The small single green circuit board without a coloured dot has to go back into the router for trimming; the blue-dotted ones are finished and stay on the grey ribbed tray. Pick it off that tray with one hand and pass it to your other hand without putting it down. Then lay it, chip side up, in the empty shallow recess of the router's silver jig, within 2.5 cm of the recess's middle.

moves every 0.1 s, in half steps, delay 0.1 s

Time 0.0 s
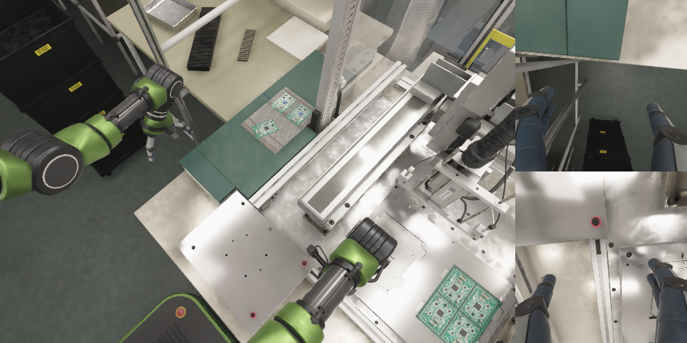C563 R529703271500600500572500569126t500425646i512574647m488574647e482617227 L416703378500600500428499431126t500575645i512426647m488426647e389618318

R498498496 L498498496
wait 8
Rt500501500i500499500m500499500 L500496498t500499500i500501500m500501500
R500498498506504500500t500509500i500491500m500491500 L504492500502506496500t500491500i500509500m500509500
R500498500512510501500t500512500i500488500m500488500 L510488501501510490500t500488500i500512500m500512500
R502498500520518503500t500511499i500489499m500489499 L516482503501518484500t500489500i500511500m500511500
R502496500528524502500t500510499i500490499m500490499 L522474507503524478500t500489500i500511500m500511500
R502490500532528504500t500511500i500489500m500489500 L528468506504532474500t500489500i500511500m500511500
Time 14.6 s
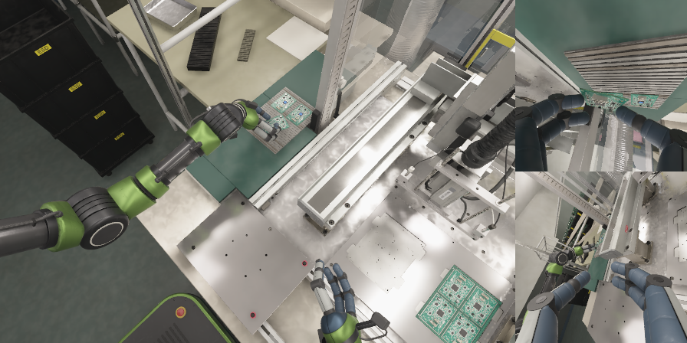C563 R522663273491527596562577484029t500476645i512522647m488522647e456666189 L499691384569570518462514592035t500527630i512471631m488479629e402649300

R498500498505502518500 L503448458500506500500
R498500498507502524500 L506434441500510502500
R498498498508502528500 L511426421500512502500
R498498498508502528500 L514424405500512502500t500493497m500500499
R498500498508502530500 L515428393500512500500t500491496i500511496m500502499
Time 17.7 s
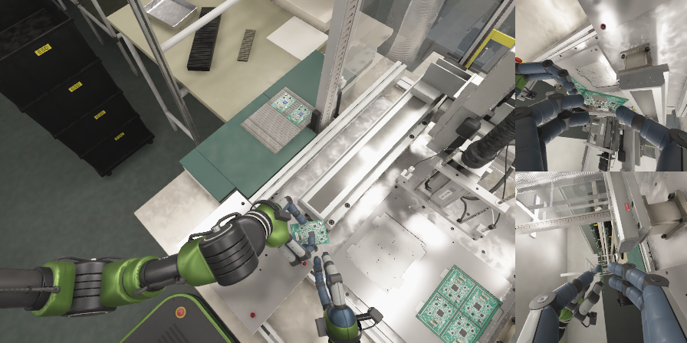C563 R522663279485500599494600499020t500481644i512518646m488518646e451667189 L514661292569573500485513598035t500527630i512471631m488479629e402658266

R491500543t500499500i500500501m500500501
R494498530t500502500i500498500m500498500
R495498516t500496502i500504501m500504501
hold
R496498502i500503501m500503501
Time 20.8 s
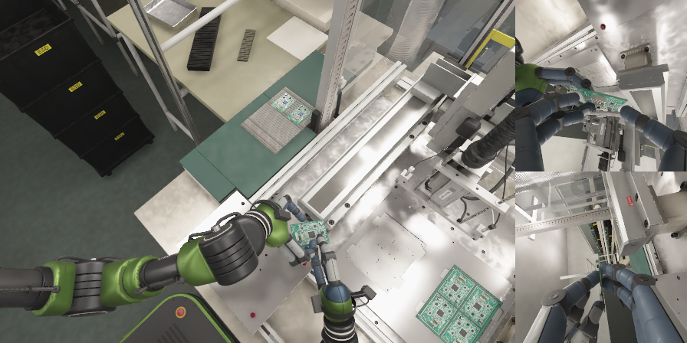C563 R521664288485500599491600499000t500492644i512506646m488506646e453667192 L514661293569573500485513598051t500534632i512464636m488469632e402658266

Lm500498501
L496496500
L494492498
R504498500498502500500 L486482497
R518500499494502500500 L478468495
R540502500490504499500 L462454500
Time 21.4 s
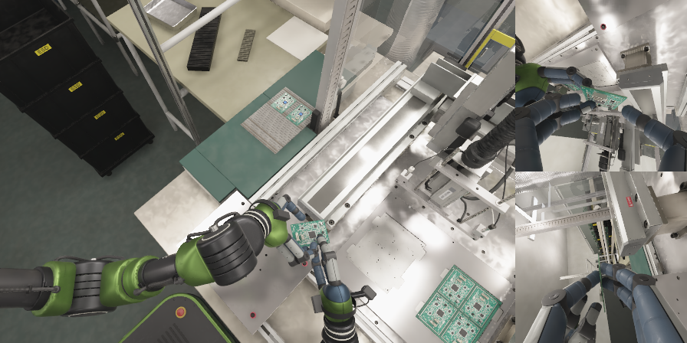C563 R521664288485500599491600498000t500492644i512506646m488506646e453667192 L514660292569573500485513598053t500535633i512466634m488466634e402658266

R564506498484506497500 L446444507
R588508499478508497500 L433440520
R606514498470510498500 L424444533
R618520497466510496500 L426454539
R622526497462512496500 L438468536
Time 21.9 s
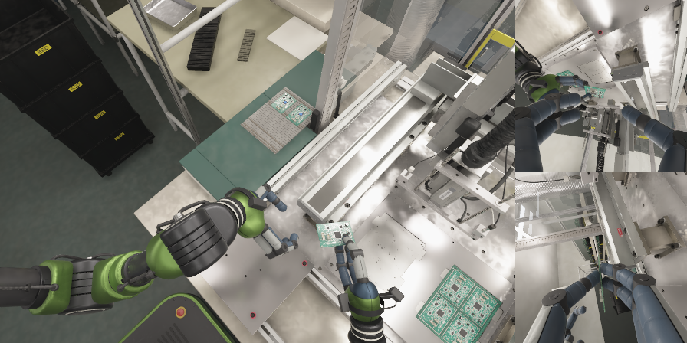C563 R537666288489514598492599485000t500492644i512506646m488506646e462664194 L502649295569573500485513598053t500535633i512466634m488466634e399659267

R620534497460514494500 L458480527
R614540497456514495500 L477488513
R604548498456516495500
R594556498454516495500 L494498500
R580564499454516495500
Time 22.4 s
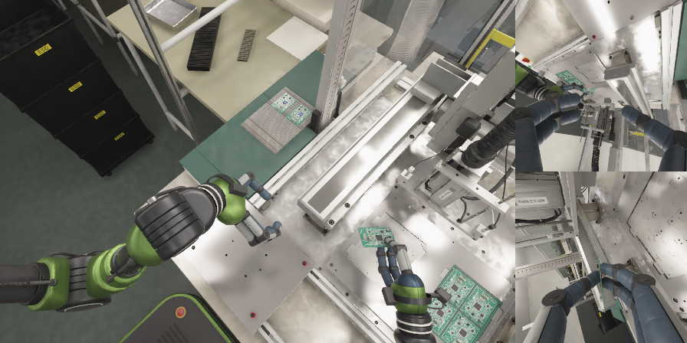C563 R562676287499542591493591458000t500492644i512506646m488506646e479656199 L496646300569573500486513598053t500535633i512466634m488466634e397660269

R566570500453514493500
R550574501456514495500
R534574500462512494500
R520570501470510496500
R510564499
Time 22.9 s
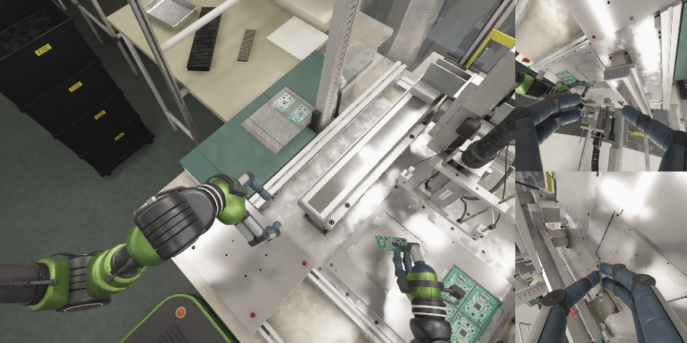C563 R574691287508567574490574434000t500492644i512506646m488506646e488649203 L496646300569573500485513598053t500535633i512466634m488466634e396661269

R504556500
R500544500
R498530500
R496520500
R496510500
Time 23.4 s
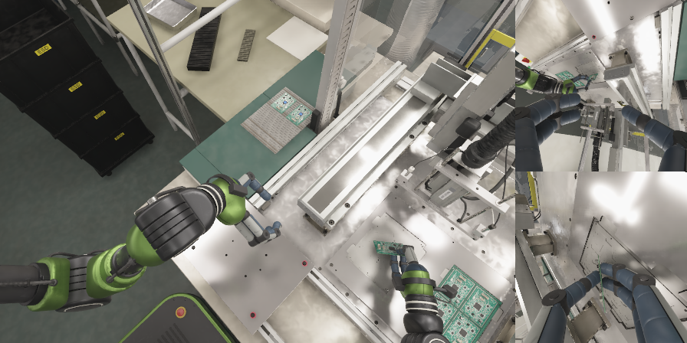C563 R576702287510571570490571430000t500492644i512506646m488506646e492646205 L496646300569573500485513598053t500535633i512466634m488466634e396661269

hold
hold
hold
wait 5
R496500500t500505498i500495498m500495498 L496498500
R496502500t500501500i500499500m500499500
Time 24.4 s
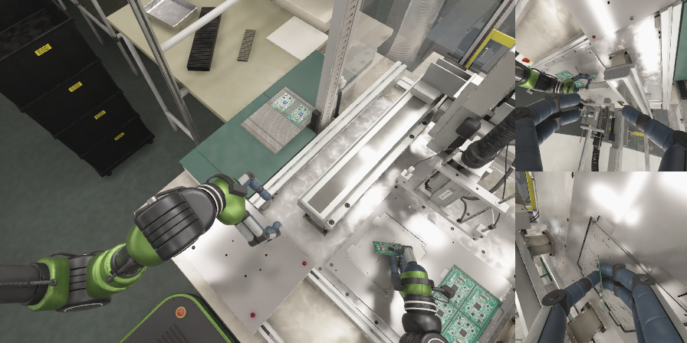C563 R576703287510571570490571430000t500492644i512506646m488506646e493645205 L496646300569573500485513598053t500535633i512466634m488466634e396661269

R496504500t500499500i500502500m500502500
Rt500497500i500503500m500503500
R494502494t500496499i500504499m500504499
R493498488t500492500i500508500m500508500
R493498482i500508500m500508500
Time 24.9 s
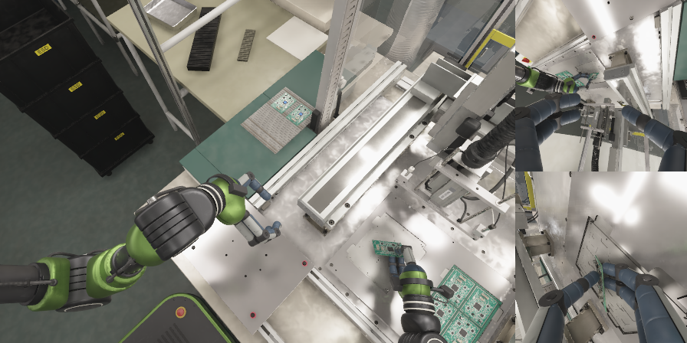C563 R575704287510571570490571430005t500488644i512510646m488510646e493645205 L496646300569573500485513598053t500535633i512466634m488466634e396661269

R493496480t500495501
R493496478i500503500m500503500
R495496476t500498500i500502500
R492490470t500499500
R492480466t500495500i500505500m500505500
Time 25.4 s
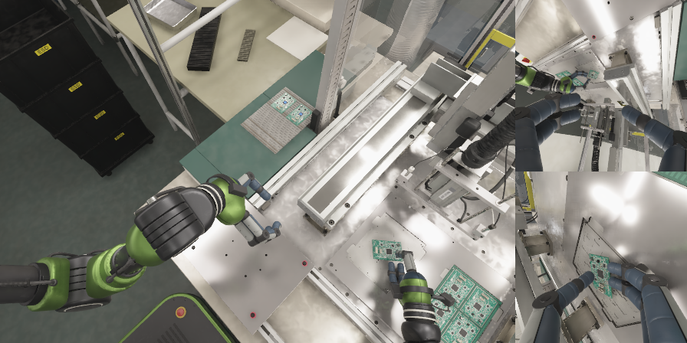C563 R575704283511571570490571430018t500482645i512517646m488517646e491647203 L496646300569573500485513598053t500535633i512466634m488466634e396661269

R490464461i500507500
R489448457t500496500i500504500
R489430453t500493500i500507500m500507500
R489418455t500495500i500504500m500505500
R489416459t500492500i500508500m500508500
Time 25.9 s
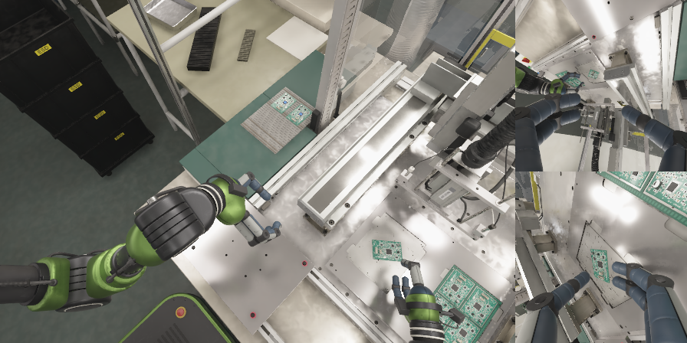C563 R573695274511571570490571430033t500474645i512525646m488524646e485653198 L496646300569573500486513598053t500535633i512466634m488466634e396661269

R492420464t500496500i500504500m500504500
R492434474t500493500i500507500m500507500
R495452484
R495472490m500504500
hold
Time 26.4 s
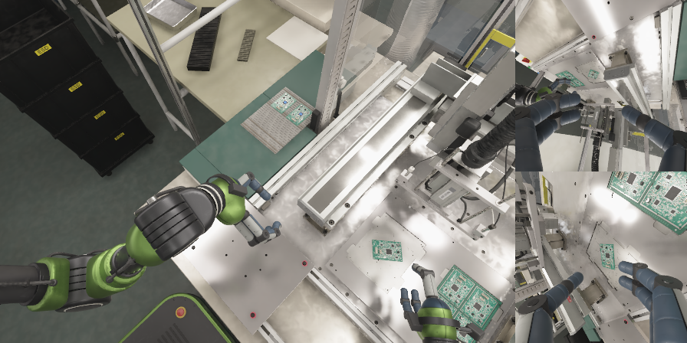C563 R572682268511571570490571430050t500465645i512533646m488533646e481656194 L496646300569573500485513598053t500535633i512466634m488466634e396661269

R496492498
hold
hold
hold
hold
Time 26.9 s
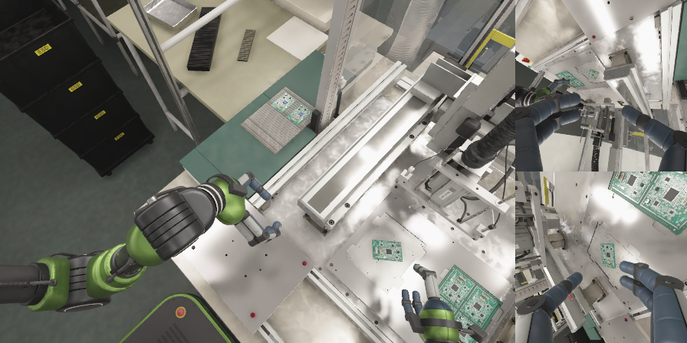C563 R572681268511571570490571430052t500465645i512534646m488534646e481656194 L496646300569573500485513598053t500535633i512466634m488466634e397661269

hold
hold
hold
hold
hold
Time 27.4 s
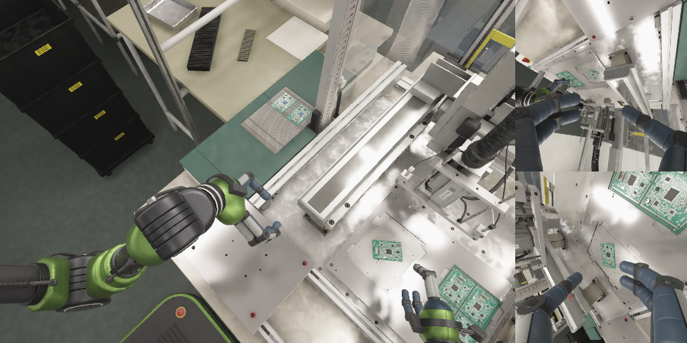C563 R572681268510571570490571430052t500465645i512534646m488534646e481656194 L496646300569573500485513598053t500535633i512466634m488466634e396661269

done
